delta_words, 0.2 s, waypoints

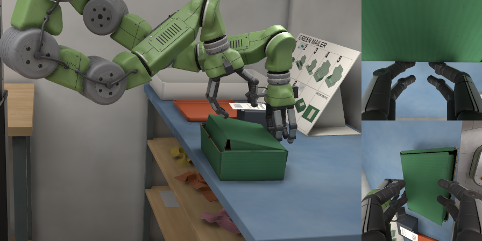R 160 363 1456, 38 92 5, -91 39 -13, 60, tips 18 -38 147, 18 38 146, -18 38 147, -18 -38 146. L 292 463 1539, 14 99 2, -15 0 99, 24, tips 19 20 147, 18 -20 146, -18 -20 147, -18 20 146. Base. Camera 531, 1 27 96, 100 -5 0

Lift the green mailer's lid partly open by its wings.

R right 8 down 3 near 24 tipaway 4 ccw 1 tipleft 1 open 1t500500499i500500500m500499500r500500500 L right 13 up 24 away 6 tipaway 0 open 20t500512500i500486500m500488500r500512500 B500500500
